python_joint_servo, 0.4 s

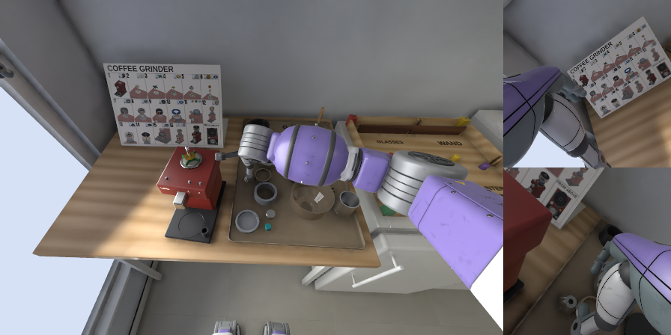R joints 66 19 -83 92 26 -74 73, 483 24 88, 0 1 -100, 100 9 0, 30, tips 16 16 107, 16 78 108, 6 43 74, -10 40 66. L joints 81 102 -51 113 92 -69 14, 358 449 411, 9 0 -100, -100 0 -9, 96, tips 15 12 123, 21 -106 124, 4 -106 125, -13 -107 122. Torso joints 541. Base. Head 1 51. Camera 77 2 580, 63 1 -78, 2 -100 0
right.servo_j([1.151, 0.329, -1.450, 1.598, 0.456, -1.286, 1.268])
right.gripper.move(0.030)
right.move_thumb(0.016, 0.016, 0.107)
right.move_index(0.016, 0.078, 0.108)
right.move_middle(0.006, 0.043, 0.074)
right.move_ring(-0.010, 0.040, 0.066)
left.servo_j([1.406, 1.774, -0.894, 1.966, 1.609, -1.197, 0.248])
left.gripper.move(0.096)
left.move_thumb(0.015, 0.012, 0.123)
left.move_index(0.021, -0.106, 0.124)
left.move_middle(0.004, -0.106, 0.125)
left.move_ring(-0.013, -0.107, 0.122)
torso.move(0.541)
base.move(0.000, 0.000, 0.000)
head.move(0.023, 0.892)

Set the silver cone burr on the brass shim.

right.servo_j([1.097, 0.306, -1.486, 1.491, 0.392, -1.195, 1.290])
left.servo_j([1.405, 1.773, -0.894, 1.965, 1.608, -1.198, 0.249])
